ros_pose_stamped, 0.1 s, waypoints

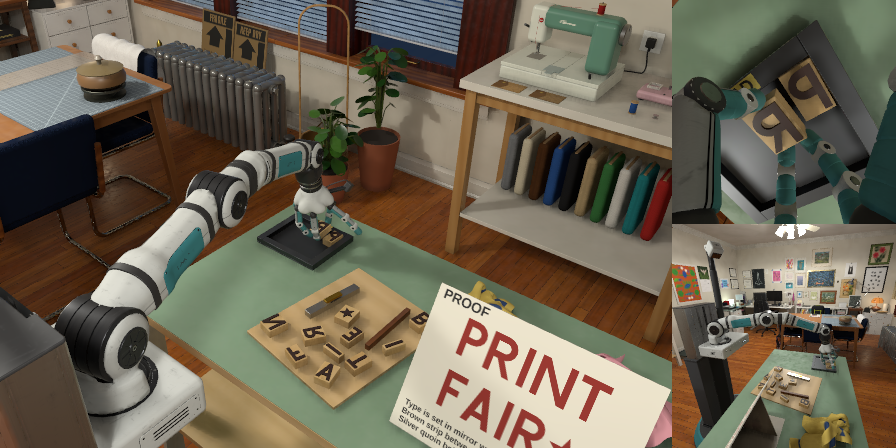R 826 197 43, 18 -1 -98, -98 -1 -18, 43, tips 0 -40 146, 111 -36 129, 12 21 151, -12 21 150, -111 -36 129. Base. Camera -292 -750 1044, 65 52 -56, 63 -78 1
pose: {position: {x: 0.8264, y: 0.1966, z: 0.0430}, orientation: {x: -0.706, y: 0.703, z: -0.068, w: 0.057}}
gripper: {position: 0.0429}
thumb: {thumb_x: 0.0000, thumb_y: -0.0396, thumb_z: 0.1457}
index: {index_x: 0.1115, index_y: -0.0364, index_z: 0.1293}
middle: {middle_x: 0.0116, middle_y: 0.0214, middle_z: 0.1510}
ring: {ring_x: -0.0120, ring_y: 0.0213, ring_z: 0.1505}
little: {little_x: -0.1115, little_y: -0.0365, little_z: 0.1293}
base: {forward: 0.0000, left: 0.0000, turn_left: 0.000}

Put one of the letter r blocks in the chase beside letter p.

pose: {position: {x: 0.8293, y: 0.1936, z: 0.0310}, orientation: {x: -0.706, y: 0.702, z: -0.068, w: 0.058}}
gripper: {position: 0.0282}
thumb: {thumb_x: 0.0000, thumb_y: -0.0220, thumb_z: 0.1393}
index: {index_x: 0.1111, index_y: -0.0361, index_z: 0.1296}
middle: {middle_x: 0.0085, middle_y: 0.0098, middle_z: 0.1463}
ring: {ring_x: -0.0095, ring_y: 0.0100, ring_z: 0.1463}
little: {little_x: -0.1111, little_y: -0.0361, little_z: 0.1296}
base: {forward: 0.0007, left: -0.0004, turn_left: 0.000}
